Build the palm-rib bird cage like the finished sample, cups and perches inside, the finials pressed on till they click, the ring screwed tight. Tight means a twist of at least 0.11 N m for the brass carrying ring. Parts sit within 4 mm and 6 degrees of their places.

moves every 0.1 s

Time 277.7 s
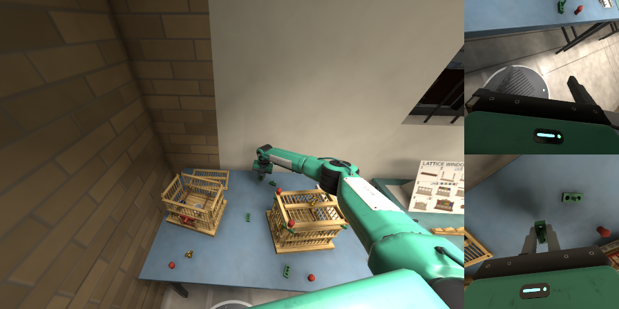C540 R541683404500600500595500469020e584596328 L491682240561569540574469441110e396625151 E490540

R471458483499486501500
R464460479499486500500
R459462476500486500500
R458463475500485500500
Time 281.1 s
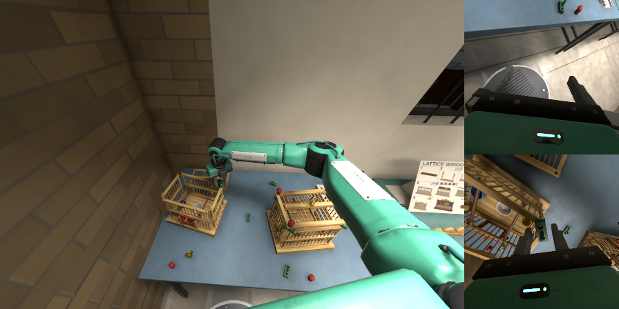C540 R483649368500600500589500545039e569582335 L491682240561569540574469441110e396625152 E490540

R500470500501502500500
R501472499500505500500
R504476500500512500500
R510479501500522500500
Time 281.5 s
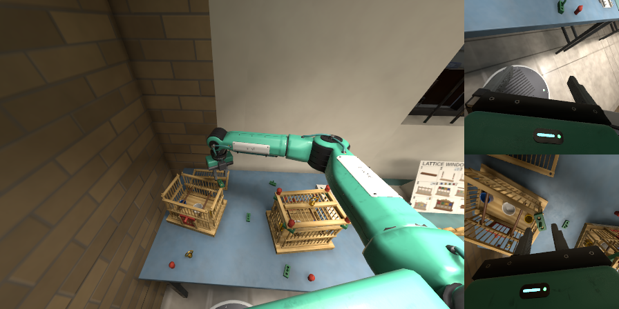C540 R484638369500600500595500532039e571576336 L491682240561569540574469441110e396625152 E490540

R521485504500530500500
R536494509500534501500
R548505512500535501500
R555516513500534500500
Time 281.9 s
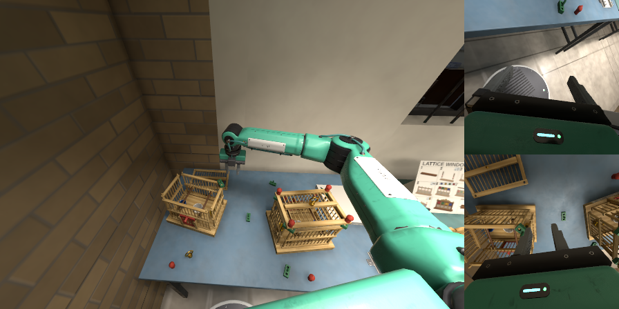C540 R501637373500600500598500481039e583576334 L491682240561569540574469441110e396625152 E490540

R556523515500534500506
R554528516500535500500
R552529517500536500500
R549530517500535500500
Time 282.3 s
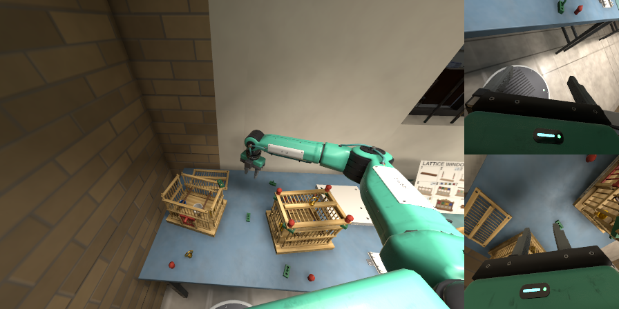C540 R524650380500600500575500433045e598581327 L491682240561569540574469441110e396625152 E490540

R548531519500535500500
R547531522501535500500
R547531524501535500500
R545532526501535500500
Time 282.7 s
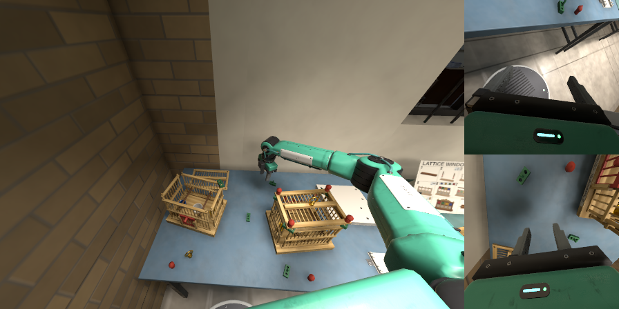C540 R545664390500600500530500405045e604587322 L491682240561569540574469441110e395625152 E490540

R543533527501536500500
R540534528501536500500
R534535526501534500500
R528537522501534499500
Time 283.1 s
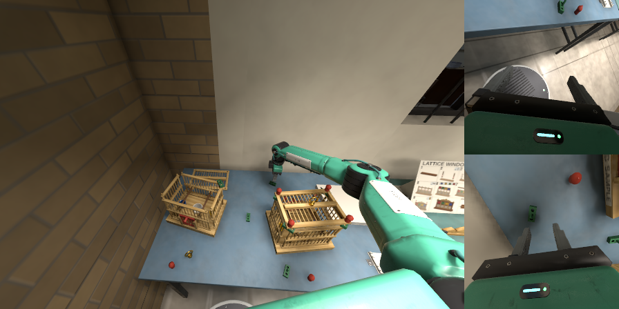C540 R562680402499600499476499403045e600594322 L491682240561569540574469441110e395625152 E490540

R519533516501530499500
R510527508501523500500
R503517503501514500500
R499507500501506499500
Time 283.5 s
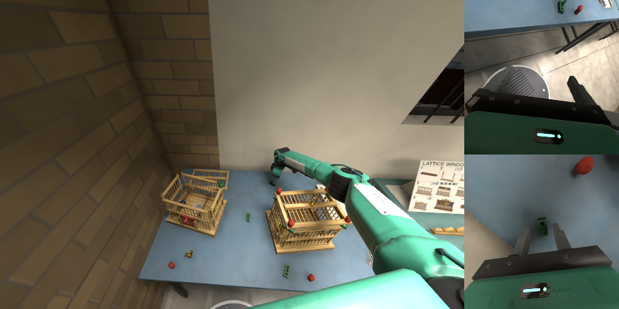C540 R566691406500600499448499415045e591600323 L491682240561569540574469441110e396625152 E490540

hold
hold
hold
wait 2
R499498500
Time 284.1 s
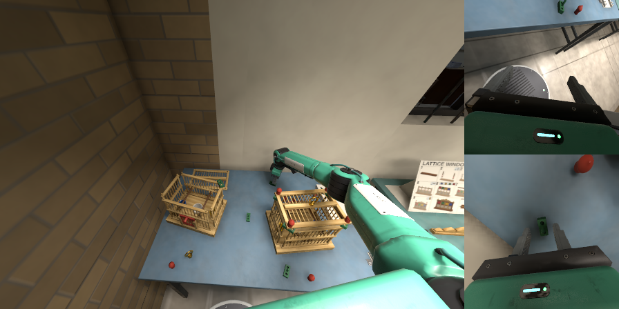C540 R566691406500600500447500415045e591601323 L491682240561569540574469441110e396625152 E490540

hold
hold
hold
R496509500
R493519501
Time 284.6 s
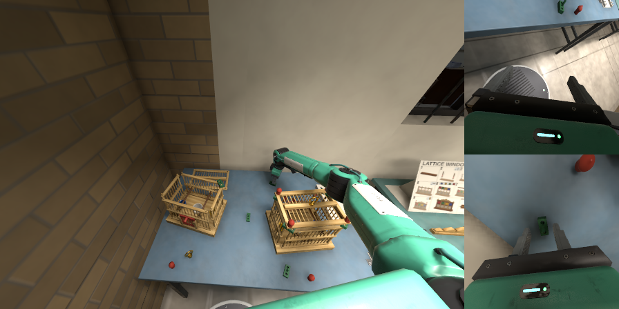C540 R565693407500600500447500415045e588601324 L491682240561569540574469441110e395625152 E490540

R494522501
R498520500
R499512498
hold
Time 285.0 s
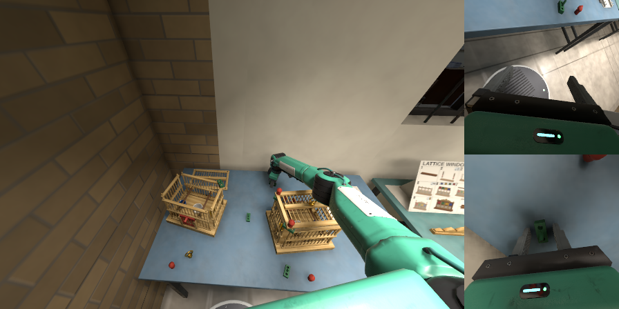C540 R564701407500600500447500415045e580606324 L491682240561569540574469441110e396625151 E490540

R501498499
R501498499500500500460
R500499499500500500460
R499499499500500500460
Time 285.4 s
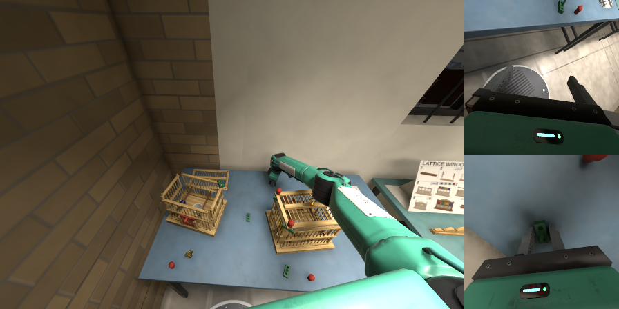C540 R564701407500600500447500415020e580606325 L491682240561569540574469441110e396625152 E490540

hold
R500497499
R500487499
R500476499
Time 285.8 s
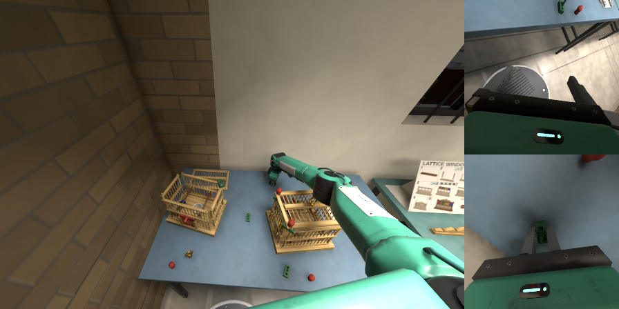C540 R564699407500600500447500415020e582605324 L491682240561569540574469441110e396625152 E490540

R500473499
R500476499
R500485499
hold
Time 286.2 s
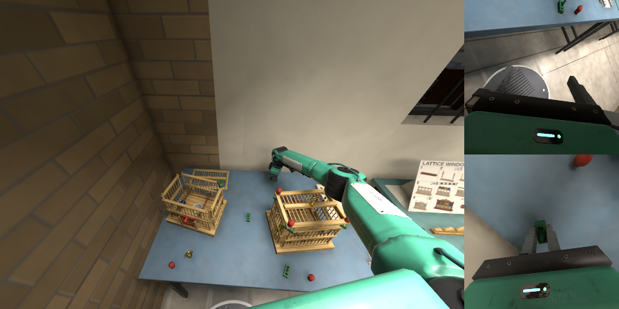C540 R564690407500600500447500415020e589600324 L491682240561569540574469441110e395625152 E490540

hold
hold
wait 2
R500499498
hold
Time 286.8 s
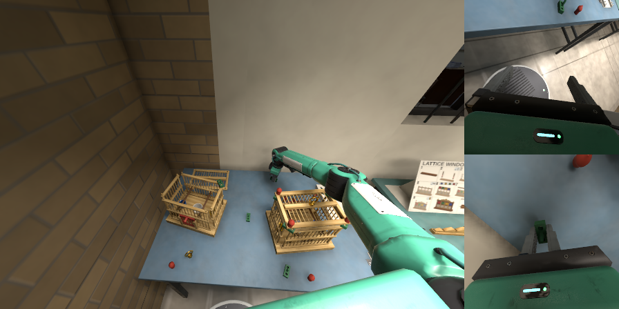C540 R564690407500600500447500415020e589600324 L491682240561569540574469441110e396625152 E490540

hold
hold
R489490495
R476480491501501501500
R462472486500503501500
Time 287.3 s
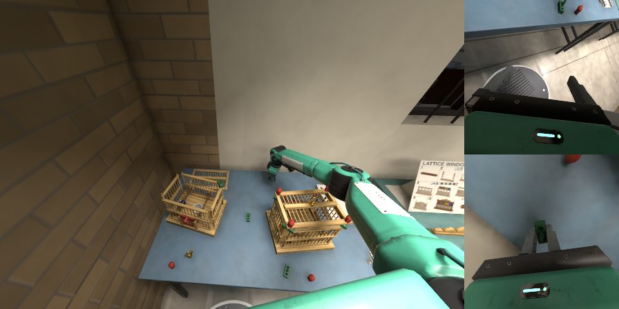C540 R559686405500600500447500415020e592598324 L491682240561569540574469441110e395625151 E490540

R453469481500504500500
R447468480500504500500
R445468480499504501500
R445468481499505501500
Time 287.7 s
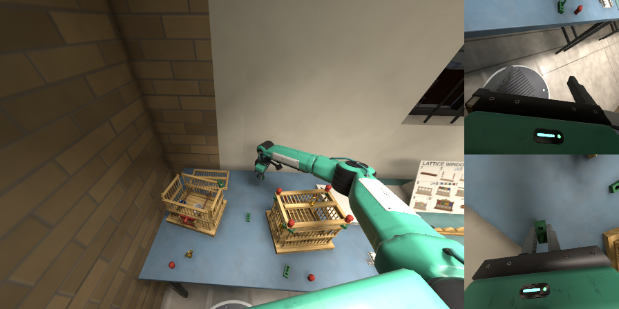C540 R537673397500600500442500419020e592594326 L491682240561569540574469441110e396625152 E490540

R444469481500505500500
R445469482500506500500
R445469483500506501500
R445469485500507501500
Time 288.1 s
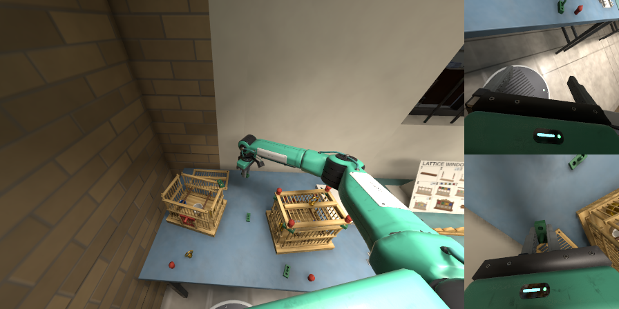C540 R513659390500600500435500424020e583590330 L491682240561569540574469441110e396625152 E490540

R444469485500509500500
R443471485500511500500
R443474485500511500500
R442480483500511500500
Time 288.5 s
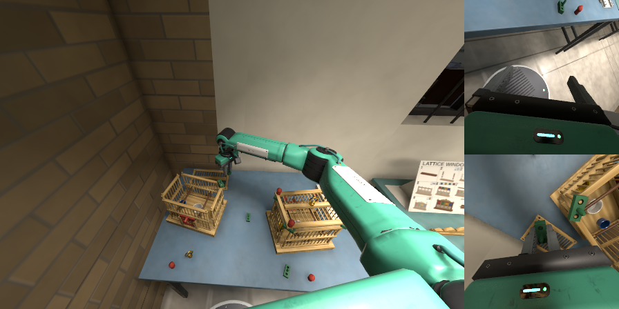C540 R488647384500600500424500435020e567587334 L491682240561569540574469441110e396625152 E490540

R440485479500510501500
R441491476500508501500
R443494473500507500500
R443496470500505500500
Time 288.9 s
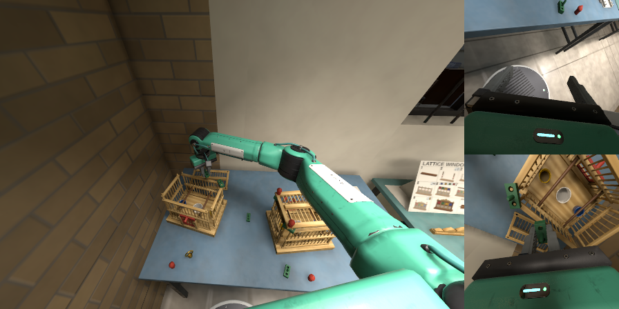C540 R462643374500600500416500446020e546586335 L491682240561569540574469441110e396625152 E490540

R443498469501504501500
R445500469501504501500
R446502468500503501500
R446504467500503500500
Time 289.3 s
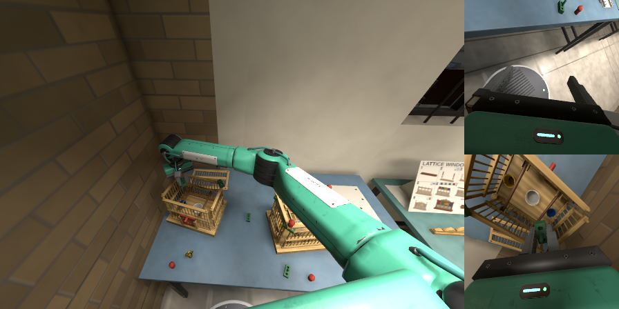C540 R437643361500600500413500451020e525586330 L491682240561569540574469441110e396625152 E490540

R450505468
R461506475501501501500
R474507483501501501500
R488504491
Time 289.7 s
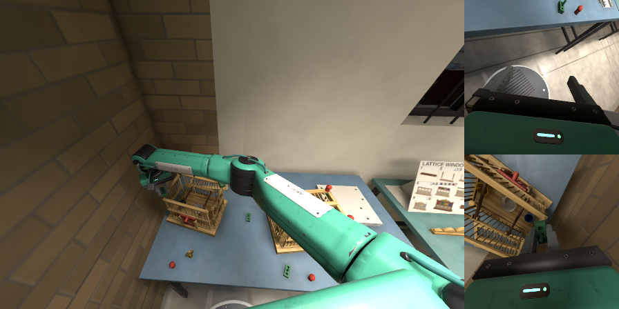C540 R419646351500600500412500453020e508586322 L491682240561569540574469441110e397625152 E490540

hold
hold
hold
hold
R502499499
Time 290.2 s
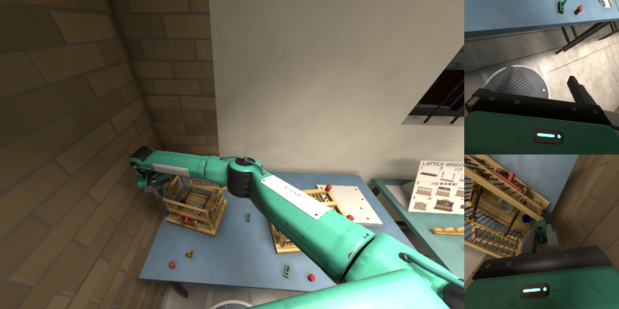C540 R418647350500600500412500453020e507586321 L491682240561569540574469441110e396625152 E490540

hold
hold
hold
R502500499500499500500
R503502498500497500500
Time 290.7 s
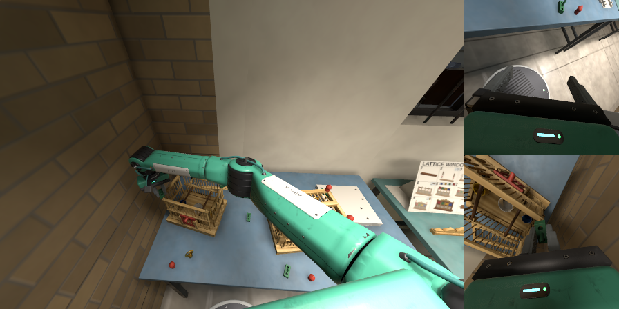C540 R418647350500600500412500452020e507586321 L491682240561569540574469441110e396625152 E490540

R503505498
R502507499
R501508499
R501507499
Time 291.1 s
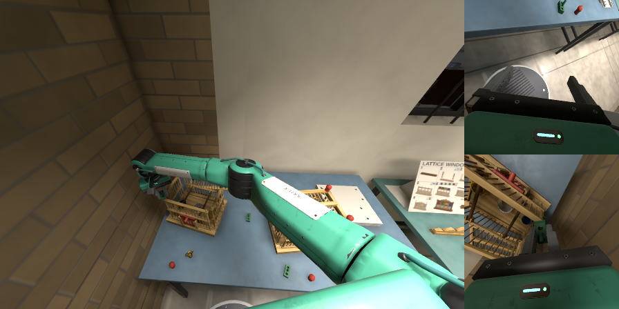C540 R419650350500600500413500451020e507587321 L491682240561569540574469441110e396625152 E490540

R501504499
hold
hold
hold
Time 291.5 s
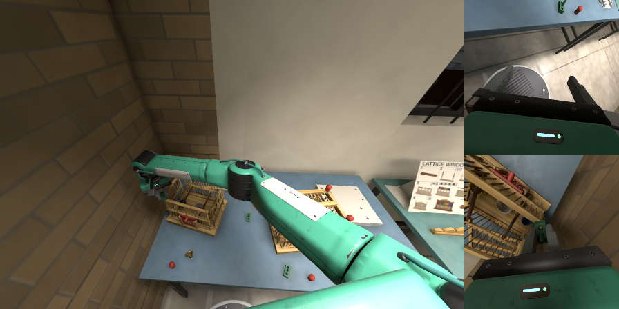C540 R419652350500600500413500451020e507588320 L491682240561569540574469441110e396625152 E490540

hold
R501499499500500500519
hold
hold
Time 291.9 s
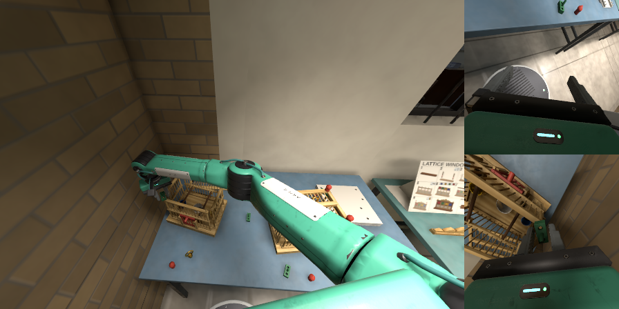C540 R419652349500600500413500451038e507588320 L491682240561569540574469441110e396625152 E490540

hold
R502497499
R502484499
R502471499
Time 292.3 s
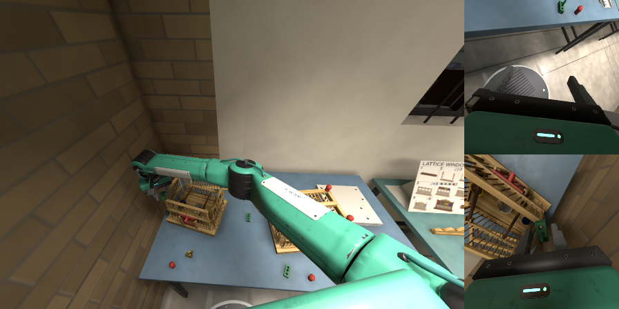C540 R419649349500600500413500451039e508587321 L491682240561569540574469441110e396625152 E490540

R505471496501497500500
R511479490503492500500
R525489479505484498500
R539499467506475497500
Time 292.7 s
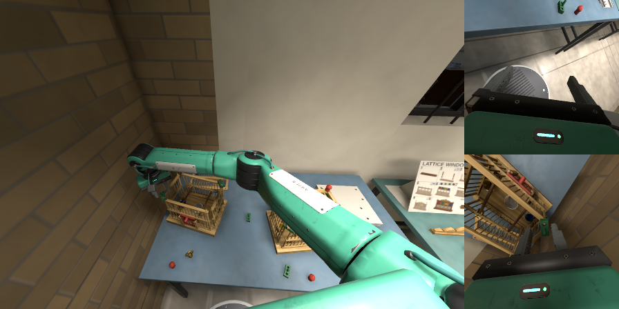C540 R424640345501600505420504440039e516583327 L491682240561569540574469441110e397625152 E490540

R548507462506470496500
R552510460505467495500
R553512462505467494500e543504511
R554514465505467493506
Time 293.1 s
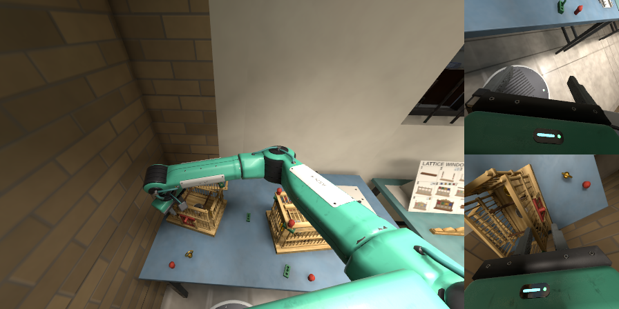C540 R445644329502599516457515411039e536585333 L491683240561569540574469441110e396625152 E490540

R556515469504466492500
R557516475504466491500
R560518484504466490500
R560519494504467490500
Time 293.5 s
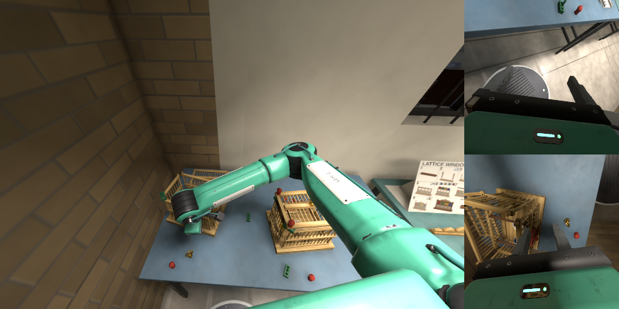C540 R470652318504597525509524403045e553583336 L491683240561569540574469441110e396625152 E490540

R560521505503467489500
R559524516503467489500
R554527525502467489500
R550529530501467488500
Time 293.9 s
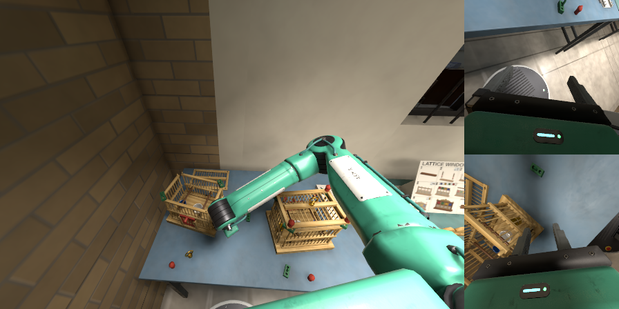C540 R495662324505595532558523422045e573577336 L491683240561569540574469441110e396625152 E490540

R546532533500466487500
R541534533499466487500
R536538533499467488500e519501495
R531540531499470489500e522518491
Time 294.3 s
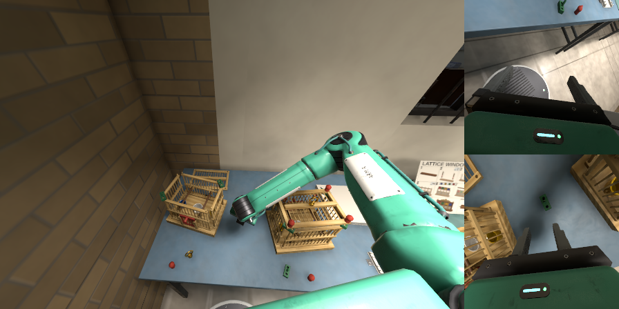C540 R511676337506594533589510456045e585574334 L491683240561569540574469441110e396625152 E490540

R522536523499479492500e516524491
R513528515500489496500e506517495
R505514507e500509498
R500504501500499499500e501504499
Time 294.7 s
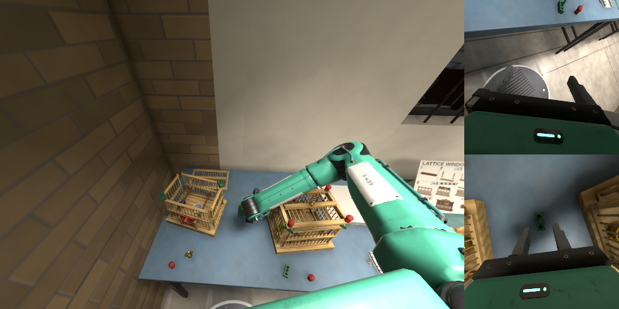C540 R519691346506594533598500481045e588581331 L491683240561569540574469441110e395625152 E490540

R499499499e500501500
Re499498501
hold
hold
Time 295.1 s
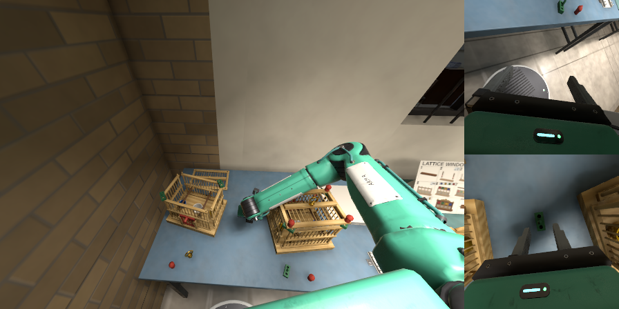C540 R519691346507594533598500481045e588581331 L491683240561569540574469441110e396625152 E490540

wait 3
R499499500
hold
hold
R500499499
hold
R500505501
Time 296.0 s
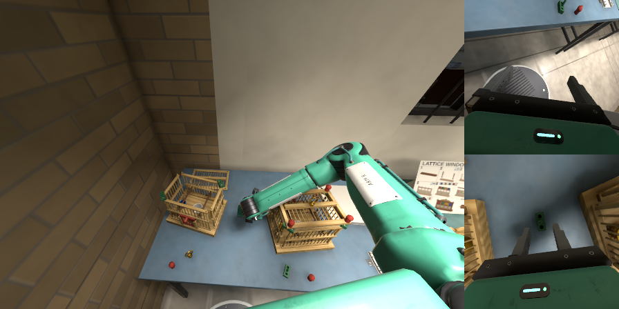C540 R519690347507594533598500481045e588581331 L491683240561569540574469441110e396625152 E490540

R500515506
R500522509
R501523508
R501517505501499501500
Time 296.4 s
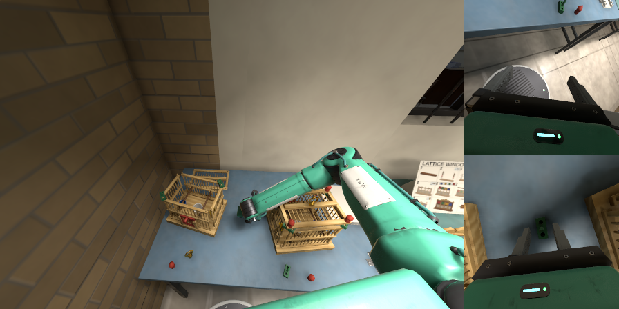C540 R519699350507594533598500481045e585586331 L491683240561569540574469441110e396625152 E490540

R501507502
R501500500500500500500
hold
R500500499500500500460
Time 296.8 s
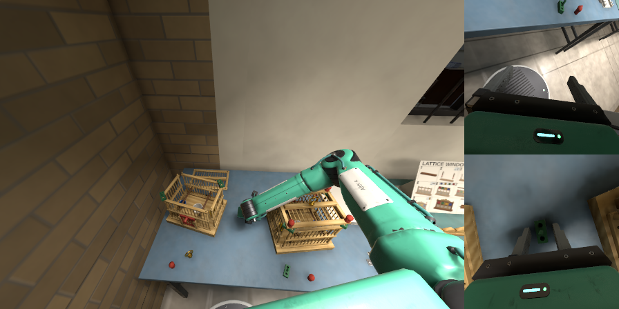C540 R519701351506594533598500482045e585587331 L491683240561569540574469441110e396625152 E490540

R500500499500500500460
R500499499500500500460
R500499499500500500479
R500499499
hold
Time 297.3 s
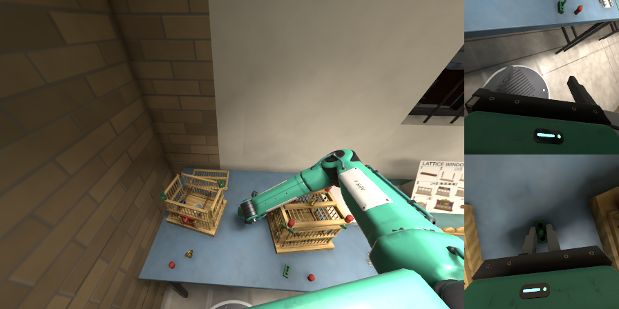C540 R519701351506594533598500482020e585588331 L491683240561569540574469441110e396625152 E490540

R500493499
R500482499
R500474500
R500474500
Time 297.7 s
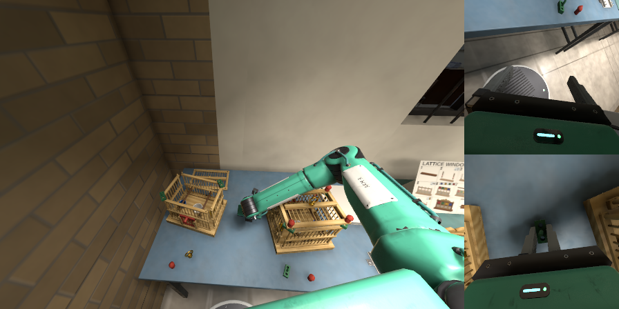C540 R519695351506594533598500482020e587583331 L491683240561569540574469441110e396625152 E490540

R500481499
R500491499
hold
hold
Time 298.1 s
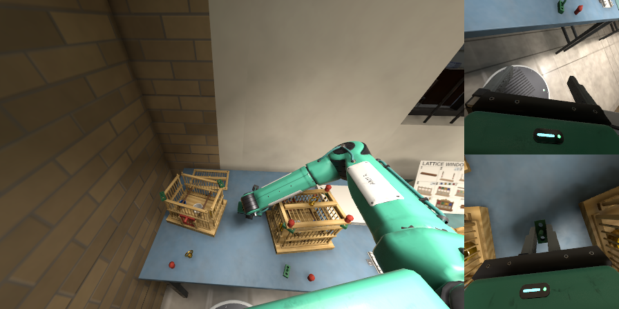C540 R519690351506594533598500482020e589580331 L491683240561569540574469441110e396625152 E490540

R500499499
R499492499501504501500
R497480498500510502500
R490468495498514501500
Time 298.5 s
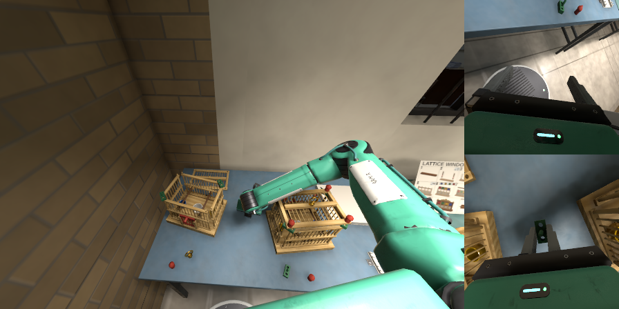C540 R518684350508594532596501472020e589579331 L491683240561569540574469441110e396625152 E490540

R480459491497516498500e482481509
R471456487496515495500
R466457483494515493500
R465459480495516494500
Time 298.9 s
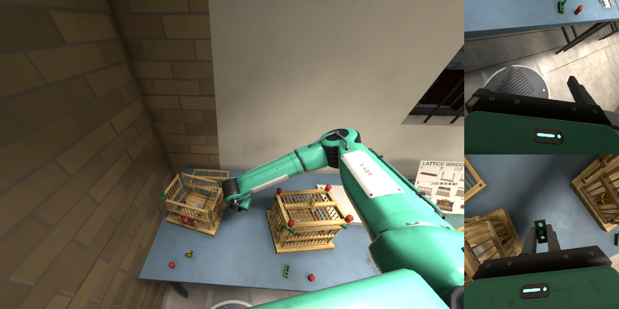C540 R506665344521595522587492451020e579571336 L491682240561569540574469441110e396625152 E490540

R465458477498518496500
R466460476502521499500
R464461477504523501500
R460468481505524503500
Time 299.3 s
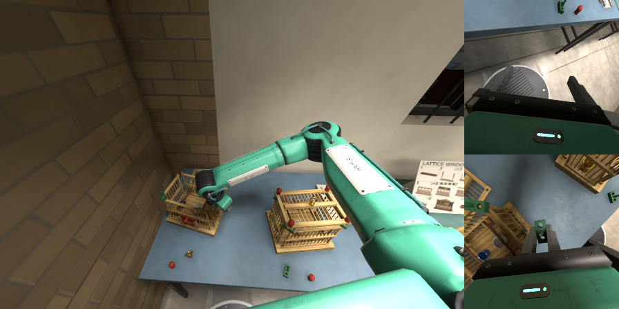C540 R490648335528594517567494426020e563567338 L491682240561569540574469441110e396625152 E490540

R455478487506523503500
R458491493505518502500e457501498
R468501498503511501500
R482504501501505501500
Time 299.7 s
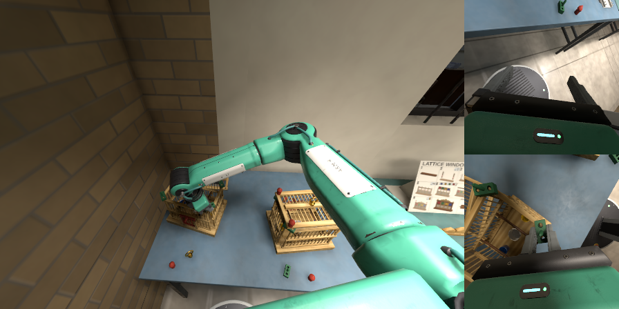C540 R474645333531594516547499412020e546567338 L491682240561569540574469441110e397625152 E490540

R494502500
hold
R502500499
hold
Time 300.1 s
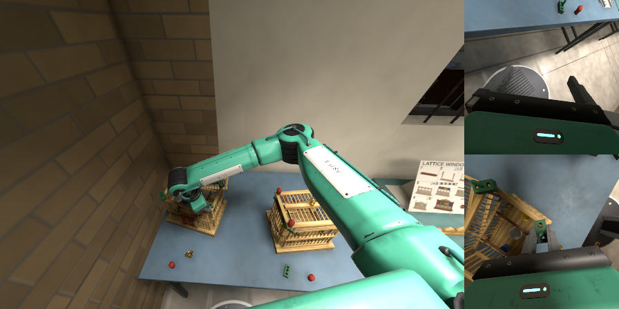C540 R473646333530594516547500412020e544568338 L491682240561569540574469441110e396625152 E490540

hold
hold
R502499500
hold
hold
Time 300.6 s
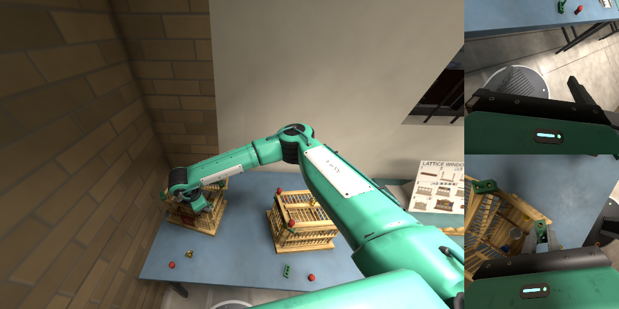C540 R473646333530594516547500412020e545568338 L491682240561569540574469441110e396625152 E490540

hold
R501500500
R502502500
R502506500
R501509499
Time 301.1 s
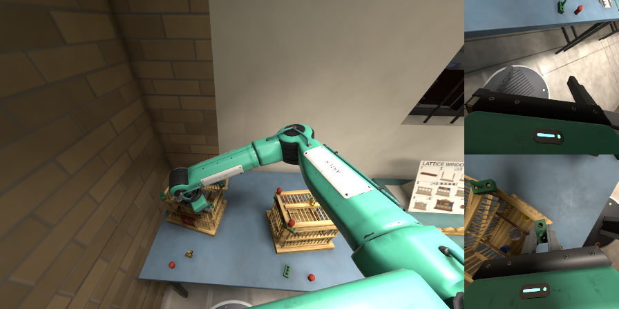C540 R473647333530594516547500412020e545569337 L491682240561569540574469441110e396625152 E490540

R501510499
R501510499
R501506499
hold
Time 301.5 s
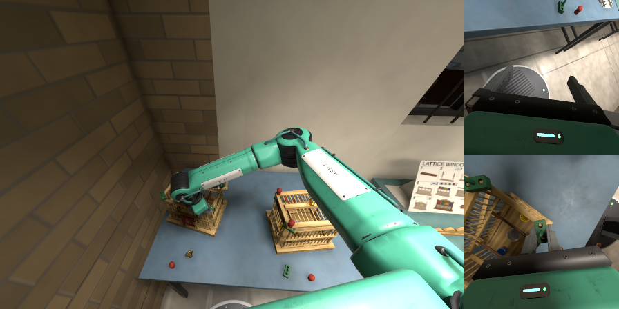C540 R473651333530594516547500412020e544571337 L491682240561569540574469441110e396625152 E490540

hold
hold
R501500500500500500519
hold
hold
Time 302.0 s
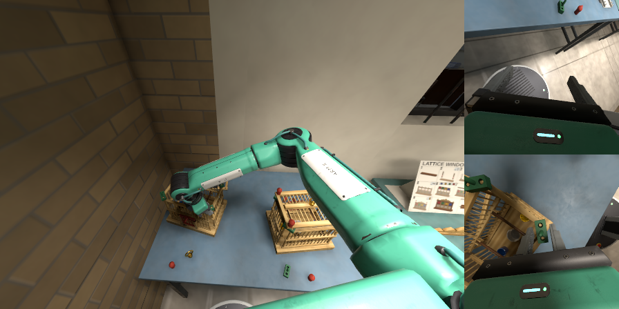C540 R473652333530594516547500412039e544571337 L491682240561569540574469441110e396625152 E490540

hold
R501491499
R501477499
R502467497499497500500
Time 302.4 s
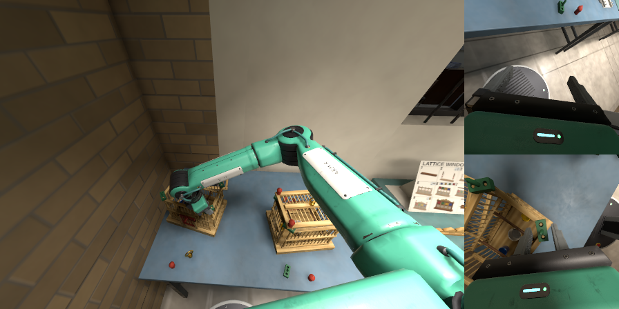C540 R473647333530594516547500412039e545569337 L491682240561569540574469441110e396625152 E490540

R503465493498492501500
R510475481496486500500
R519490466493478499500
R527506455492473499500
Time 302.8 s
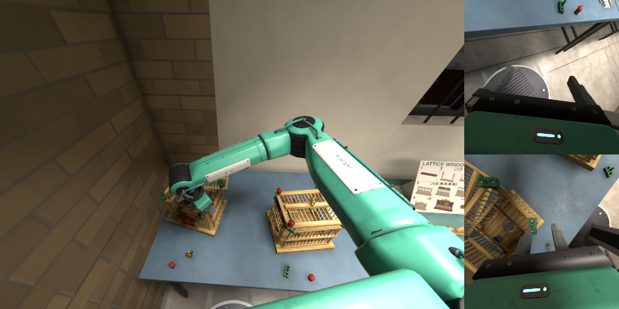C540 R477637325527595516565494424039e550562338 L491682240561569540574469441110e396625152 E490540

R534517451492472500500
R538523453492471500530
R543526458492470500500
R546527464492469500500
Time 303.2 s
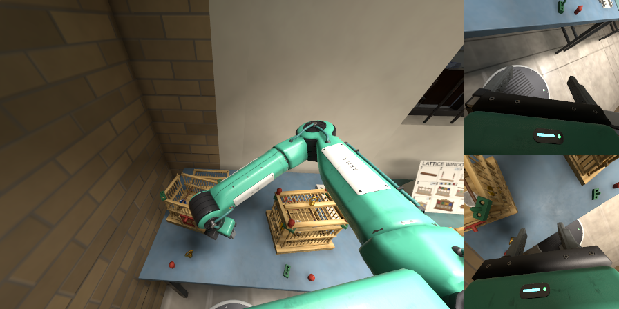C540 R493646306519597515591488461069e561567338 L491682240561569540574469441110e396625152 E490540

R549528469493468501500
R550528475494468502500
R552528480495468502500
R552529485496468503500
